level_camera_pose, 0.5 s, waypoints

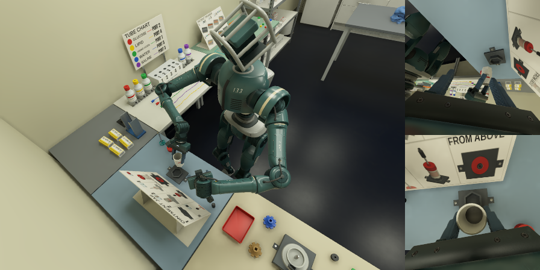R -221 944 577, -24 89 -39, -87 -1 49, 51. L -94 875 439, -18 74 65, -97 -1 -25, 80. Base. Camera 1060, -7 78 62, 100 8 0
R445736394476589461413499549051 L477719360482574565403499475080 B500500500

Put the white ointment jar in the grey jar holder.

R445737395476589461414499550041 L483716350506597525403500525080
